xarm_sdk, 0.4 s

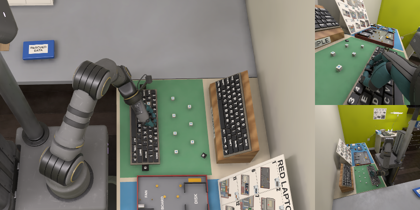R 345 232 10, 58 1 -81, 2 -100 0, 0, tips 15 30 89, 17 44 91, 6 37 53. Base. Camera 274 -389 1443, 5 43 -90, 100 -4 4
arm.set_servo_cartesian([344.9, 232.1, 9.9, -180.0, -35.7, 1.0])
arm.set_gripper_position(0)
arm.move_thumb(15.4, 30.3, 88.8)
arm.move_index(17.0, 43.7, 91.3)
arm.move_middle(5.7, 37.4, 52.9)
base.move(0.0, 0.0, 0.0)

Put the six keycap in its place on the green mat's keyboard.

arm.set_servo_cartesian([343.4, 233.1, 15.9, -180.1, -35.2, 1.1])
arm.move_thumb(15.8, 36.0, 87.0)
arm.move_index(17.3, 35.5, 86.6)
arm.move_middle(5.7, 37.5, 53.6)
